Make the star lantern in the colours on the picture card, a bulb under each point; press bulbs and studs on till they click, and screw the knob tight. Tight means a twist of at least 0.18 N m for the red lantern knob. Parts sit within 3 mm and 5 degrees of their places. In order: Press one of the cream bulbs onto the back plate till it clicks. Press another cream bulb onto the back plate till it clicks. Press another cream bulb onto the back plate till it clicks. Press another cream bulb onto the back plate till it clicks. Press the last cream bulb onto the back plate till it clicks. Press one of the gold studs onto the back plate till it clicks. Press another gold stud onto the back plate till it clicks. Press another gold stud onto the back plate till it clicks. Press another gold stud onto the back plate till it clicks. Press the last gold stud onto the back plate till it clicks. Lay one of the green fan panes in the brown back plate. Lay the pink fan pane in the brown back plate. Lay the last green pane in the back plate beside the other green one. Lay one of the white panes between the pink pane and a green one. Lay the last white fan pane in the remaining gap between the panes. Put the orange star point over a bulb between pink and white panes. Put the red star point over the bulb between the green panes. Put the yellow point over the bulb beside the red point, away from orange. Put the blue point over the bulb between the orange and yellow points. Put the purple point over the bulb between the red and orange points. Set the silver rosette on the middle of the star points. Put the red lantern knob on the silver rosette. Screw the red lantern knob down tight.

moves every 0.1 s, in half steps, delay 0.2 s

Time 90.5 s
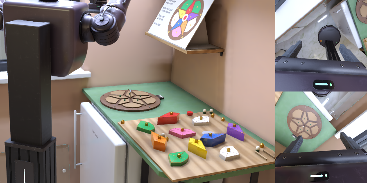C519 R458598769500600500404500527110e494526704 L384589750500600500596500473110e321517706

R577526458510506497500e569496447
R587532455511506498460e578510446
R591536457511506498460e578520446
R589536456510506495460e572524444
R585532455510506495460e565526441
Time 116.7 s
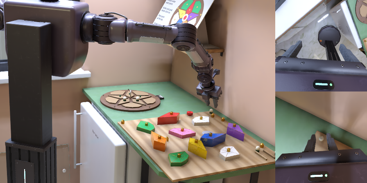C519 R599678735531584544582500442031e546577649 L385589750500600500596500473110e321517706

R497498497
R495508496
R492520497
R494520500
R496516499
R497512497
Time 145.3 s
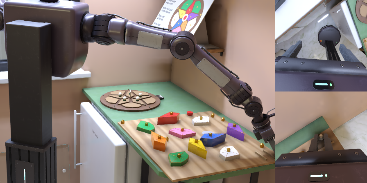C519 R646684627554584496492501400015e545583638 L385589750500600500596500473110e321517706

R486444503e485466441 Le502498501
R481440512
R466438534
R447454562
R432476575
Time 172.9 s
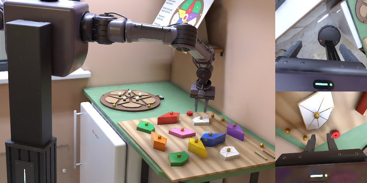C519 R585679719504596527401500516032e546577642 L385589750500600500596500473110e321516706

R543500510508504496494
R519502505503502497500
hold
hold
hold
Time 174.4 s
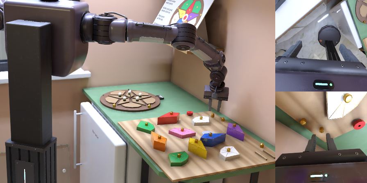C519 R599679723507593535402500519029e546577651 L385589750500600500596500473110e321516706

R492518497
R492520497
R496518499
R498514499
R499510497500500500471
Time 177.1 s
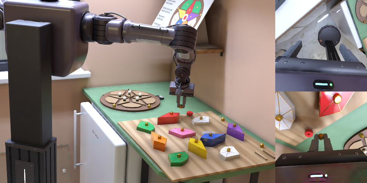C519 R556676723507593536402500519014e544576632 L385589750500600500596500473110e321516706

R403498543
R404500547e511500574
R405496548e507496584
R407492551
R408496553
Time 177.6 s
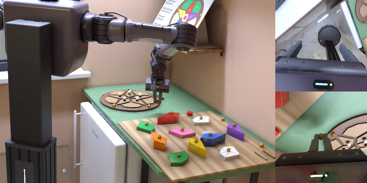C519 R529675734507593535402500519014e546576644 L385589750500600500596500473110e321516706

R411500557
R411500557e477502609
R411498557e469504606
R411498557e459506604
R408500558e451508603
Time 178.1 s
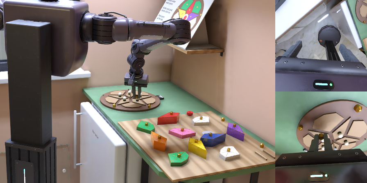C519 R504675750507593535402500519014e544577670 L385589750500600500596500473110e321516706

R408498564e441508602
R409496567
R410496565
R413498562
R424508555
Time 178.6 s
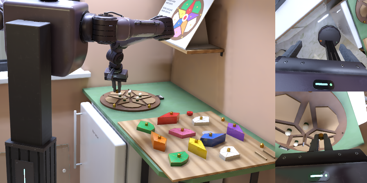C519 R479675768507593535402500519014e529579698 L384589750500600500596500473110e321516706

R438516545e434512550
R466522524
R489520507
R501514496
hold
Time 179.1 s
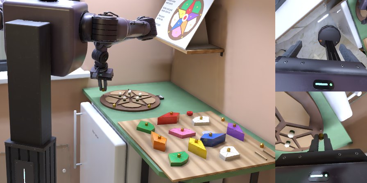C519 R463679780507593535402500519014e512583713 L384589750500600500596500473110e321516706

hold
hold
R501498498
hold
R503498497
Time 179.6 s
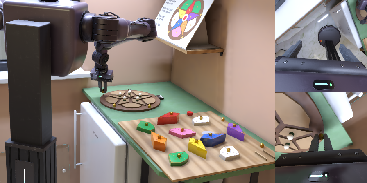C519 R463681780507593536402500519014e512584713 L384589750500600500596500473110e321516706

R505498498
hold
hold
hold
R499502497
R499506497
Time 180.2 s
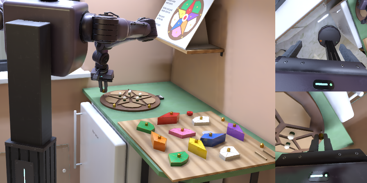C519 R463680780507593535402500519014e512584713 L384589750500600500596500473110e321516706

R497508497
R498508495
R500508496
R501508498
R501508498
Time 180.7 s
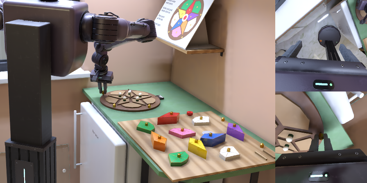C519 R463683780507593535402500519014e511585713 L384589750500600500596500473110e321516706

R500508496
R500508496
R500508496
R500506496
R500506496
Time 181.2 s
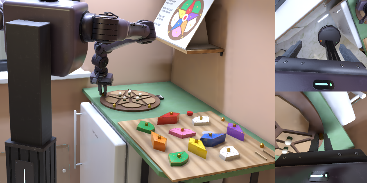C519 R463685780507593536402500519014e511587713 L384589750500600500596500473110e321516706

R501498498500500500500
hold
hold
hold
hold
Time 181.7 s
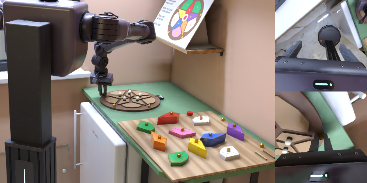C519 R463685780507593535402501519014e511587713 L384589750500600500596500473110e321516706

hold
R500498496499500502514
R500498496499500502513
hold
hold
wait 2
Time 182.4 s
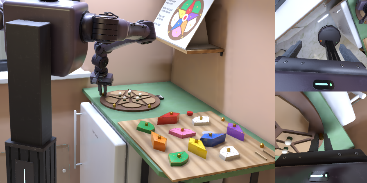C519 R463685780507593535402500519018e511587713 L384589750500600500596500473110e321516706

R501498498
R501482498
R499464497
R502450494500498500500
R509444488498496499500
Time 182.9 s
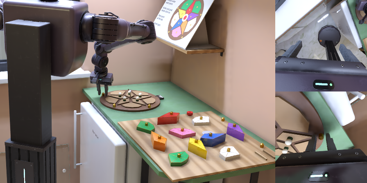C519 R462684780507593535402500519027e511586713 L384589750500600500596500473110e321516706

R531452475494486500500
R555466461489476502505e555466461
R567484450487470501500e559474451
R571496447487466501500e554484447
R571498445485466501500e547486449
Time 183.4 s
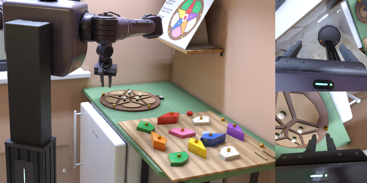C519 R469671775503595531400500508027e520579708 L384589750500600500596500473110e321516706

R571494445485466499497e539480453
R572494444484466496500
R572496444484466496500
R572500444487468495507
R573502446488468493500
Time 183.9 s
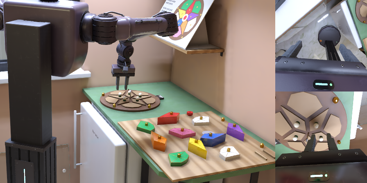C519 R489670760495598518403500475032e534573693 L384589750500600500596500473110e321516706

R572502444486466493500
R570498443486466493500e512482473
R570496443488466491500
R568496444489466490500
R567498446489466490500
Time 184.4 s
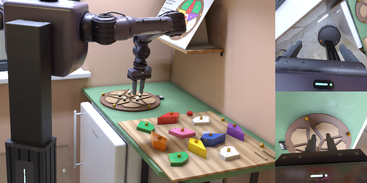C519 R509670745497600503416499445029e540570681 L384589750500600500596500473110e321516706

R570498449489466490500
R571500452490466488500
R572502450490466488500
R574498451492466486500e507494470
R574494451492468486500e508492462
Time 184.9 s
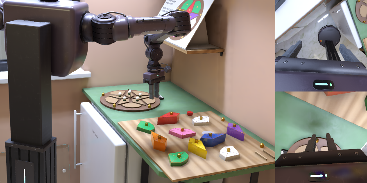C519 R529670730508600494439500421029e543569671 L384589750500600500596500473110e321516706

R576496449494468487500e508500456
R578498452495466485500
R579498459495466483500e506516449
R582498464495466483500e503520446
R584498469497466486500e504520450
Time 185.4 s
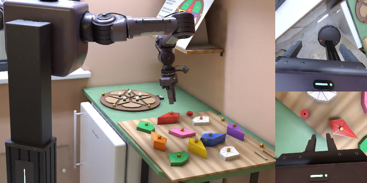C519 R551670717522597492467500406029e546568658 L385589750500600500596500473110e321516706

R584496476497466484500e499518451
R585496483499466485500e498514454
R587496490501466485500e496512460
R586498498502466484500
R587500502502466484500
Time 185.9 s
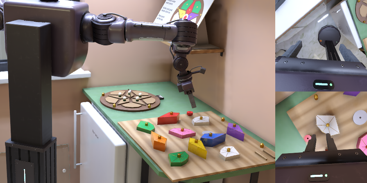C519 R575670710537593499499499400029e546574643 L385589750500600500596500473110e321516706

R588502503504466484500
R588508503506466485500
R579520506505470487500
R563532504504476489500
R532534505504484495500
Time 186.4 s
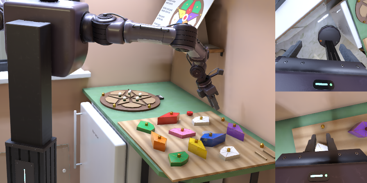C519 R601671710548587515531499405029e545576636 L385589750500600500596500473110e321517706

R505528504
R494514504503498499500
hold
hold
hold
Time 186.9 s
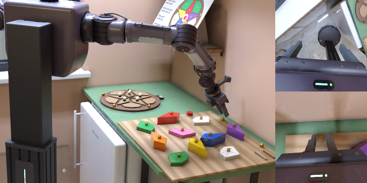C519 R610679711549584523543500410029e546577641 L385589750500600500596500473110e321517706

hold
hold
R496498499
R494498500
hold
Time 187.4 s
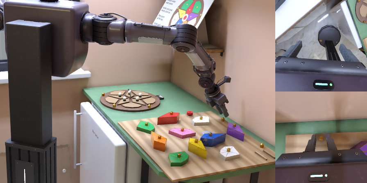C519 R610679711550584523543500410029e546577641 L385589750500600500596500473110e321517706

hold
hold
R496506499
R496514499
R496516499
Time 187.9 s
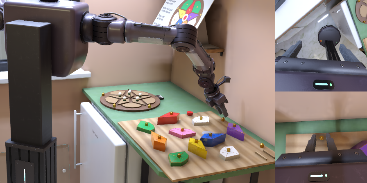C519 R609679711550584523543500410029e546577641 L385589750500600500596500473110e321517706

R496514499
R496512499e498508510
R496508499500500500471e499508508
R497506497
hold
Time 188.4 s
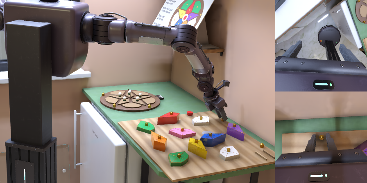C519 R609684711549584523543500410029e546578643 L385589750500600500596500473110e321517706

R498500499
hold
hold
hold
hold
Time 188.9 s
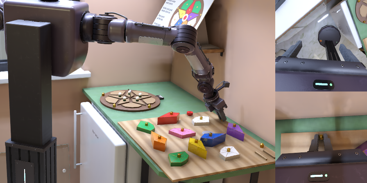C519 R609685711550584523543500410014e546578644 L385589750500600500596500473110e321516706

R492482499
R482466502
R460462511
R435466521
R428476522
R432488522
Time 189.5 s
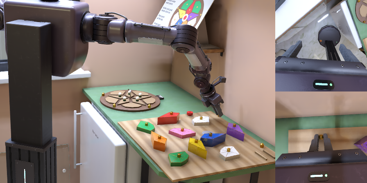C519 R603679713549584523543500410014e545577639 L385589750500600500596500473110e321516706

R441496521
R446500520
R438500530
R425498542
R419494557
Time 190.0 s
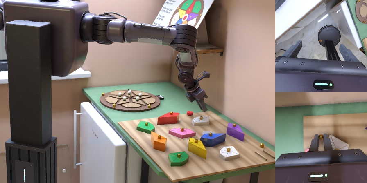C519 R586677719550584523542500409014e545577639 L385589750500600500596500473110e321516706

R422496567e505502579
R429498572e500498592
R438496575e493502593
R441496578
R440498580
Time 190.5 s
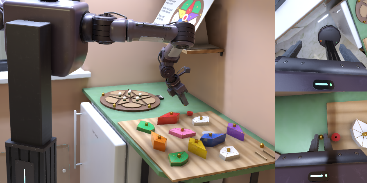C519 R565677737550584523543500410014e546577656 L384589750500600500596500473110e321516706

R440498580
R440498580
R442498583
R443500584
R443500584
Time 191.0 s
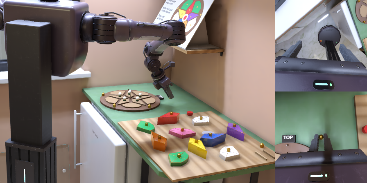C519 R549677761549584523543500409014e540580681 L385589750500600500596500473110e321516706

R443500579
R451502569
R463504554
R478510530
R490516509
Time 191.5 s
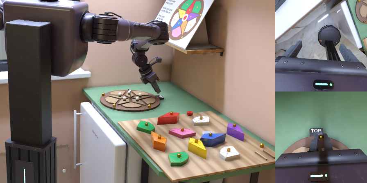C519 R535678783550584523542499409014e525585703 L384589750500600500596500473110e321516706

R498510499
hold
R501498498
hold
hold
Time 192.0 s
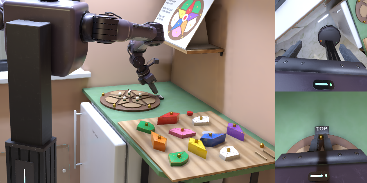C519 R533680785550584523543500410014e520587707 L384589750500600500596500473110e321516706

R501502498
R503506497
R502506494
R501504496
R501506496
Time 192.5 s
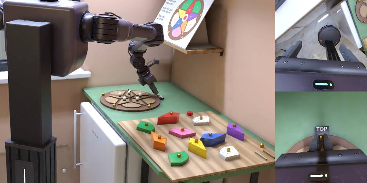C519 R533682786549584523543500410014e520588707 L384589750500600500596500473110e321516706

R499508497
R498508499
R500506500e488502510
R501508498
R499508497
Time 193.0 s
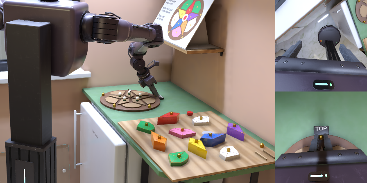C519 R533684785550584523542499409014e519589707 L384589750500600500596500473110e321516706

hold
R500498500
hold
hold
hold
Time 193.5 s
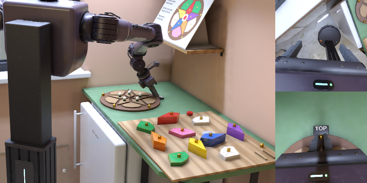C519 R533685785550584523543499410014e519589707 L384589750500600500596500473110e321516706

hold
hold
R498498499500500500514
R498498499500500500513
hold
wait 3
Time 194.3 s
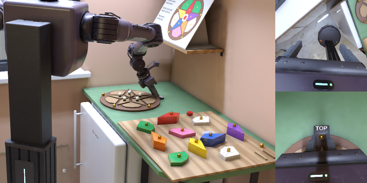C519 R533685786550584523543499410027e518589708 L384589750500600500596500473110e321516706

R501486496
R501470498
R501456492
R506450479
R516456457502502501500
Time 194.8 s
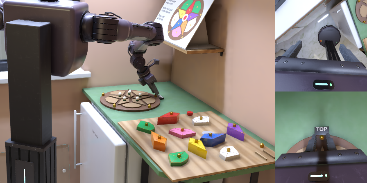C519 R533680786549584523543500410027e519587707 L384589750500600500596500473110e321516706

R530470426502504501500
R539484406500504500505
R541494406500504500500
R541500406500506500500
R540500408
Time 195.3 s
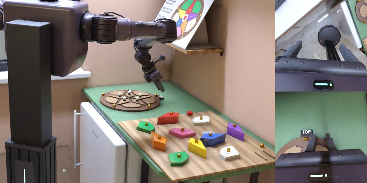C519 R540672768550584523540501409027e532581694 L384589750500600500596500473110e321516706

R543498407500504500497e534488419
R544498405500506500500e528486419
R541500402
R537500401500504500500
R537496401500506500500
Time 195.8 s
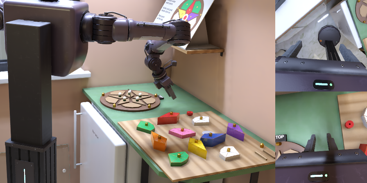C519 R552672742551584521536501407031e544578670 L384589750500600500596500473110e321516706

R539494399
R541494402498504499500
R539494406500506500500
R539494406500504500500
R538496403500504500500
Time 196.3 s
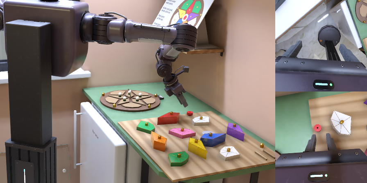C519 R564671715552584518532500405029e546576640 L385589750500600500596500473110e321516706

R538498403500504500500e462492407
R542498405500504500500e457494414
R544498405500504500500e456492422
R544500403500506500500e456488435
R546500404e458482446
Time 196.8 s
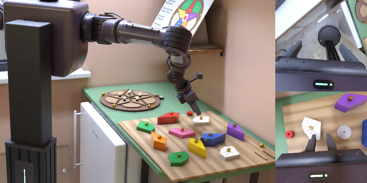C519 R576671688552584516528501404029e536574613 L385589750500600500596500473110e321516706

R553500409501504498500e465486457
R559500415501504498500e471494468
R563500423500504500500
R569498430500506500500
R577494435e502502501
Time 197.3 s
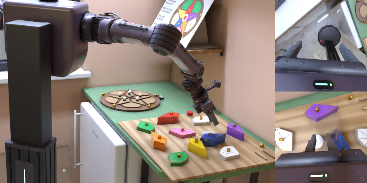C519 R591672663553584514524501403029e525571598 L385589750500600500596500473110e322516706

R582492445500504500500e509506510
R586494457500506500500e526508527
R591498468e537512539
R597504474499504497500e543518550
R592512481501506498500
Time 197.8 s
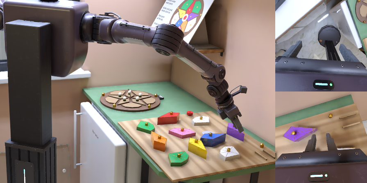C519 R615671649553584511520501402029e527571601 L385589750500600500596500473110e322516706

R580522485
R555526489
R524526492499502497500
R502520494
hold
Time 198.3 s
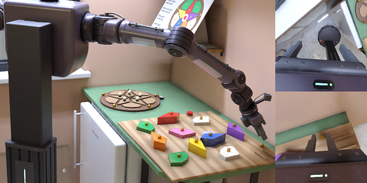C519 R637677644554584510517501401029e538576617 L385589750500600500596500473110e321516706

hold
hold
hold
R498508499
R499516497
